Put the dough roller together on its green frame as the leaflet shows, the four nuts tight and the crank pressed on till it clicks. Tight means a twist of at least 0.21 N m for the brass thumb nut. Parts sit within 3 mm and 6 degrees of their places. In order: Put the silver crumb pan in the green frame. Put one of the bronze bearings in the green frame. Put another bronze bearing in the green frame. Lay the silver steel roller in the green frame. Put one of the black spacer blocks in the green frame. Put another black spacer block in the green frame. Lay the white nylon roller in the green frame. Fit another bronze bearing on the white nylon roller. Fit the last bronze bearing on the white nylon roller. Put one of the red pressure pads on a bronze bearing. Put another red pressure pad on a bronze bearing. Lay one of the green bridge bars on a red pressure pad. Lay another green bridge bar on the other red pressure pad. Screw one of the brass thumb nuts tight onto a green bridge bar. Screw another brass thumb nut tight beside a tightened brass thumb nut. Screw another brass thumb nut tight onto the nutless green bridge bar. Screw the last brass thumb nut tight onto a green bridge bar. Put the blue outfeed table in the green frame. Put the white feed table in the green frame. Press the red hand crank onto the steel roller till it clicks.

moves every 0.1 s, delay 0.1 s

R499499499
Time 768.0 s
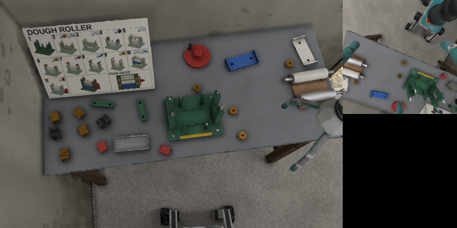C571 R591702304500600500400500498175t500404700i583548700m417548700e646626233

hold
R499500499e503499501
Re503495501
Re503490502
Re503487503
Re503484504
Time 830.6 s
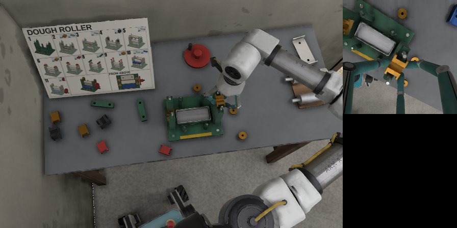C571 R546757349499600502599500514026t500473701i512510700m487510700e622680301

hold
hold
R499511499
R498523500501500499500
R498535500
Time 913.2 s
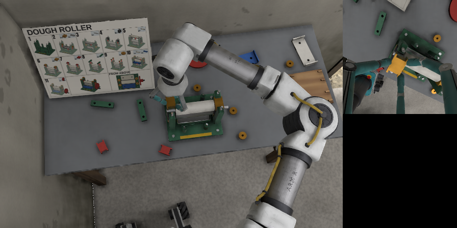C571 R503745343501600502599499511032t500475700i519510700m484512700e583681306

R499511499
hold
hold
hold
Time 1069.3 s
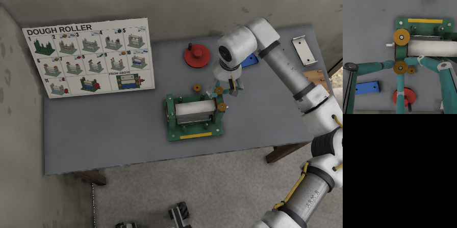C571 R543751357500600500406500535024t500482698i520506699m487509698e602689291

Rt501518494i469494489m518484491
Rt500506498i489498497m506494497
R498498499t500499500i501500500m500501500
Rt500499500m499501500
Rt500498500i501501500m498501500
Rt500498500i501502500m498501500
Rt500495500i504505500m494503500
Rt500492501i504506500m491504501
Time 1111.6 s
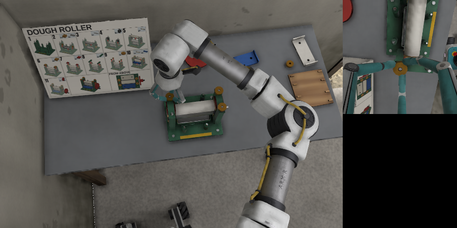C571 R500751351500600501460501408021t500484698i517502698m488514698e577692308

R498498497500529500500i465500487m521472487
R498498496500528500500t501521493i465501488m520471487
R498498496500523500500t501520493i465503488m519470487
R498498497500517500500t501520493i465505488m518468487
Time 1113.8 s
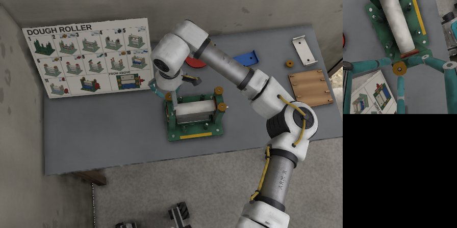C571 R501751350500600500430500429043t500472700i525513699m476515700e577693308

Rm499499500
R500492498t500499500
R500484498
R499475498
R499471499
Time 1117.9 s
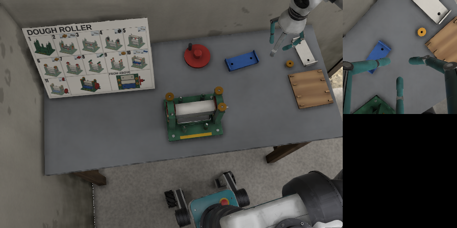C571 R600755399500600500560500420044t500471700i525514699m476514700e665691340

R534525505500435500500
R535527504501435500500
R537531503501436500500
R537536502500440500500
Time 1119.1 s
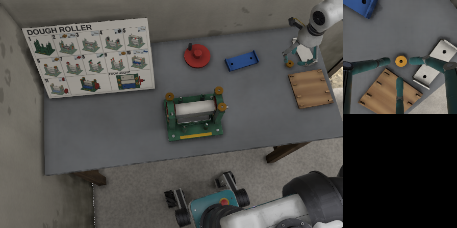C571 R622780402500600500595500532044t500471700i525514699m476514700e675695331

R499516500
R499523500
R499524500
R499520500
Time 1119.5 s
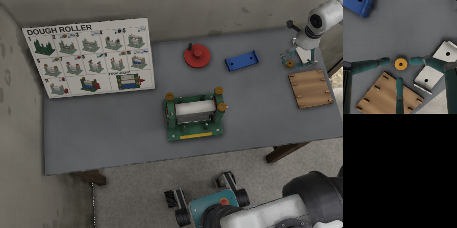C571 R622786403500600500595500532044t500471700i525514699m476514700e673697332

R500514499
R500508499
hold
hold
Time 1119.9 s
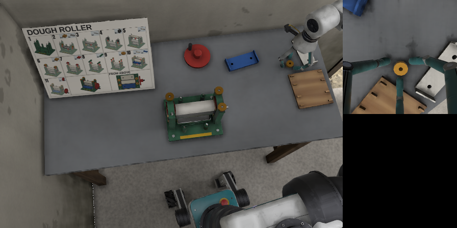C571 R622791403500600500595500532044t500471700i525514699m476514700e673698332

hold
Rt500503500i498499500m503499500
Rt500508500i493497500m507496500
Rt500501500i499500500m502499500
Rt500510497i487493496m513492496
Rt500523492i472484489m528484488
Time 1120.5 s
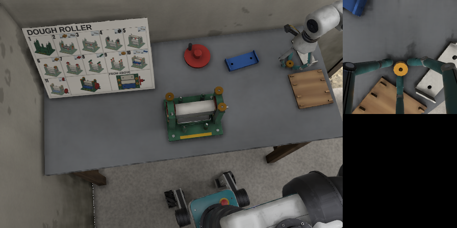C571 R622791403500600500595500532035t500476699i521512699m480512700e673698332

Rt500535486i458476479m542476478
Rt500533487i460477479m541476478
Rt500531487m541475477
Ri460479479
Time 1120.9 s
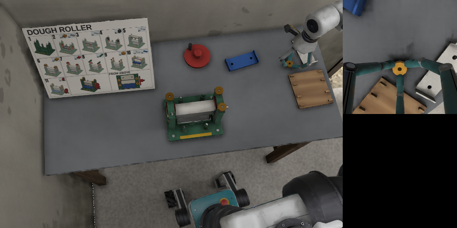C571 R622791403500600500595500532022t500483697i515508697m485510698e673698332

hold
Rt500530488
hold
hold
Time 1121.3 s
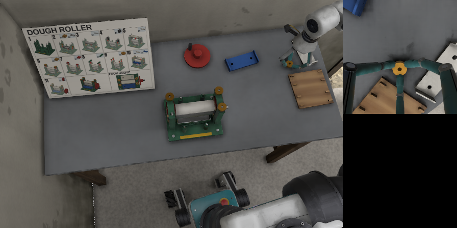C571 R622791403500600500595500532022t500483697i515508697m485509698e673698332

R500488499
R501475500
R499458499500499500500
R495445496500497500500i460480479
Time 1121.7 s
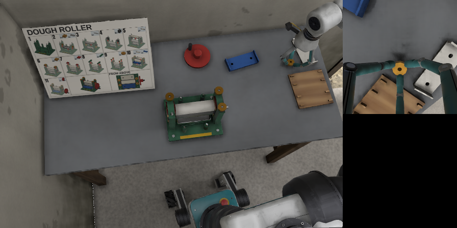C571 R622784403500600500595500533022t500483697i515508697m485509698e674696331

R484438489500489500500
R472438481500481499500
R457448472500473499500
R445460467500469499500
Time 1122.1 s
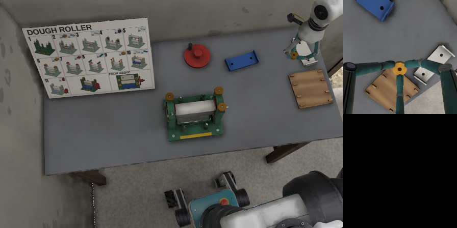C571 R614764398500600501587499550022t500483697i514508697m484509698e674691332

R438471463499465500500
R435478461499462500500e479498520
R433481460499460500500i460481479m542474476e474499523
R431482461499458500500e469499526
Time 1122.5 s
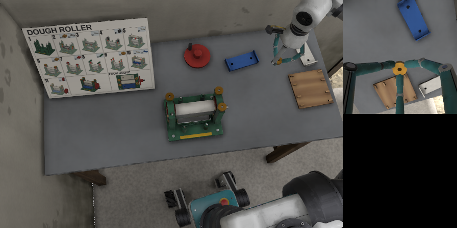C571 R593756386500600501557499582022t500483697i514509697m484509698e668690339

R430482462499456500500
R431482463499455500500m542476477
R431481462500455500500
R431479462500455500500
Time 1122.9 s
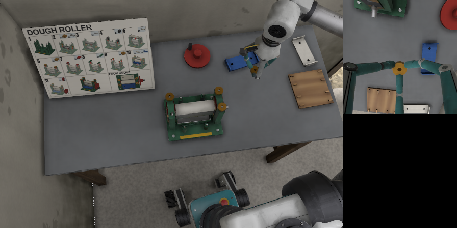C571 R569750373500600500508500600022t500483697i513509697m484509698e653690349

R432479462499455500500
R433480463499455500500
R435481462499456500500t500529489m543476476e442482521
R436480460500457500500e441476518
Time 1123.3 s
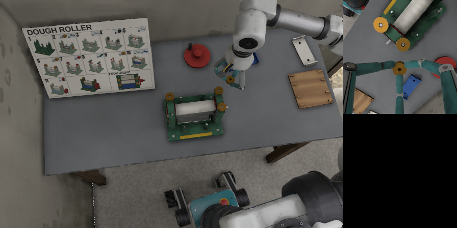C571 R546743361500600500456500590022t500483697i514509697m484509698e632688358

R437480460500458500500e439478514
R437480460500460501500e435482509
R436481461499463501500e436475505
R436484462500466501500e436476501
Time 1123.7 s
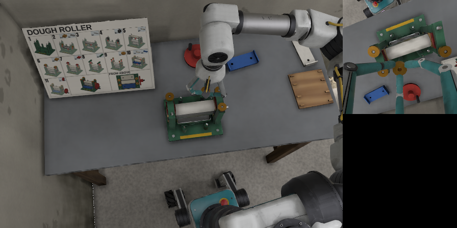C571 R524737347500600500419500559022t500484697i514509697m484509698e609679362

R440494464500470500500
R447506468500475500500
R463519478500484500500
R479526487
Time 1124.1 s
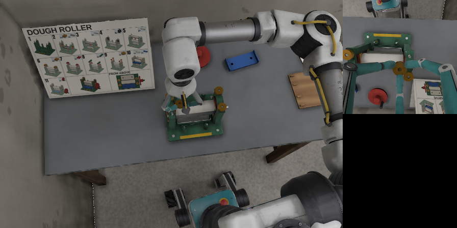C571 R505738337501600500405501531022t500484697i514509697m484509698e589676361

R491526494
R496521498
R498512499500500501500t499528489i460480479m543477476
R498506499
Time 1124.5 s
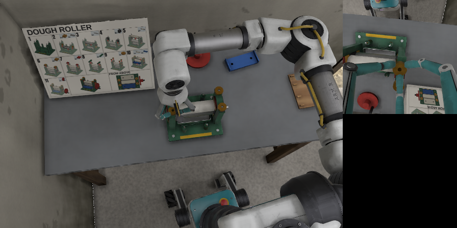C571 R503746336501600500404501529022t500484697i514509697m484509698e587681361

hold
hold
hold
R500499498500492500500
R499500498500484500500t499527489i460481479m544477475
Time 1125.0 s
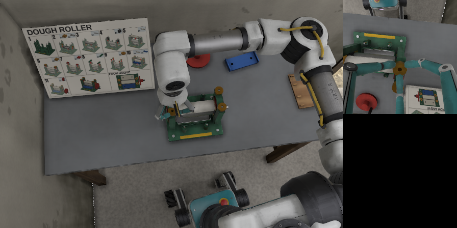C571 R503746336500600500404500529022t500484697i514509697m484509698e587681361

R499500497500478500500
R499501497500478500500
R499500498500484500500
Rt499527490m544477476
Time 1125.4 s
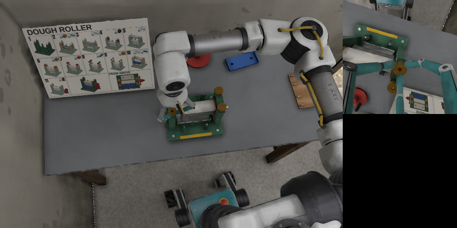C571 R502747335500600500400500505022t500484697i514509697m484510698e587681361

R499499499
hold
hold
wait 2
R499499499
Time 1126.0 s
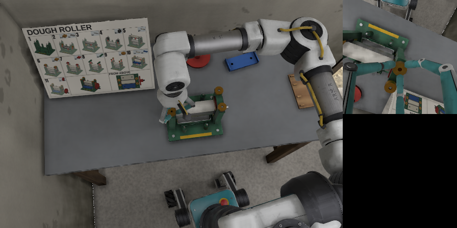C571 R502747335500600500400500501022t500484697i514509697m484510698e587681361

R499501499t499526490m544477475
R499502499
R499504498
R499504498
R499505498
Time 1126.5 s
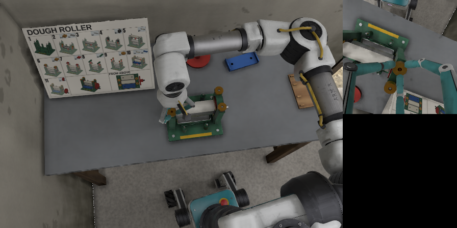C571 R502748335500600500400500501022t500484697i514509697m484510698e587682361

R499505498t499526491i460481480
R499504498
hold
R499501498t499527490i461482480
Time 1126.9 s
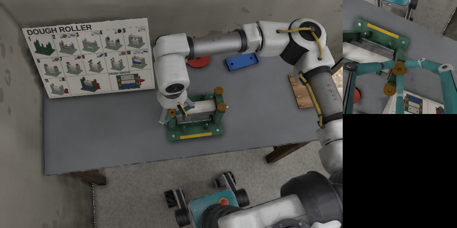C571 R502750335500600500400500501022t500483697i514509697m484509698e587683361

Rt499526490
Rt499526491m544478476
Rt499526491i462483481
Rt499526491
R499501498500504500500t499526491
R499501498500525500500t499525491
R499501498500549500500t499525491m543478476
R498501498500566500500t499525491
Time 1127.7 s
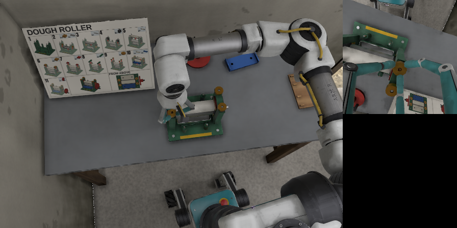C571 R502750335500600500403500525022t500483697i514509697m485510698e587683361

R498501498500574500500t499524491
R499501498500576500500t499524491i462484481
R499501498500576500500t499524491
R500502498500576500500t499524491
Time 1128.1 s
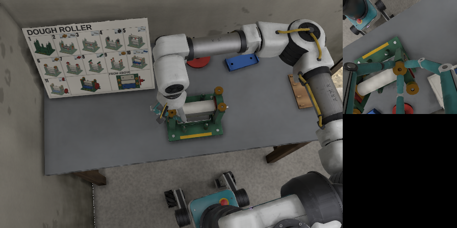C571 R502750336500600500457500590022t500484697i514509697m485510698e586684361

R500502498500577500500t499524491m543477476
R500502498500577500500t499524491i461484481m543476476
R500501498500577500500t499524492m543475475
R499501498500576500500t499524491i459484480m544473473
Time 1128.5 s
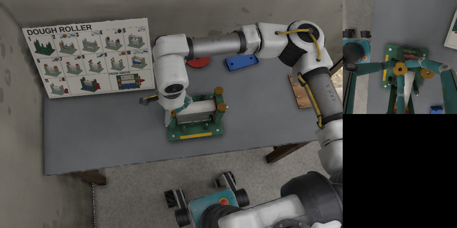C571 R502750336500600500544500590022t500484697i515508697m486511698e586685361

R500501498500576500500t499524491i459485480
R500501497500577500500t499524491m541474475
R500501497501577500500t499524491
R500501497501577500500t499524491m542474475
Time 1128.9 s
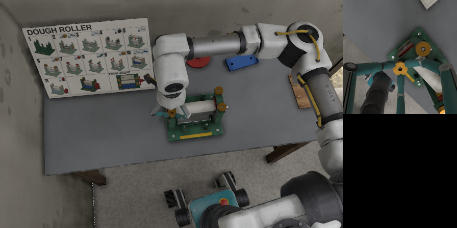C571 R502750336500600500598500521022t500484697i515508697m486511697e586686360

R500501497500576500500t499525491i458486480m543473474
R500501496500576500500t499525491
R500501496500576500500t499525491
R499502496500577500500t499525491m542474475
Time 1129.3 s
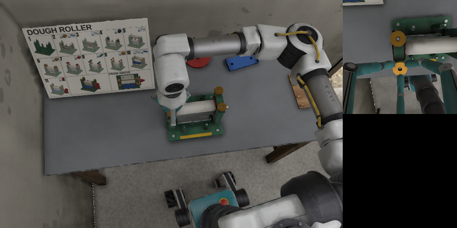C571 R502750336500600501578500437022t500483697i515508697m486510697e586688360

R499502496500577500500
R499501496500576500500
R499501497500576500500
R499501497500576500500t499525491i459488481e501501500
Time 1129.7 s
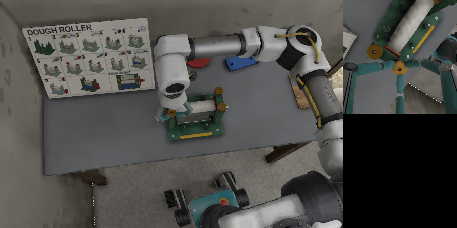C571 R503750336500600500488500401022t500483697i515508697m485509697e586690360

R499501497500577500500e502495501
R498501497500577500500t499525491m541475476
R498501497500573500500
R498501498500551500500t499525491
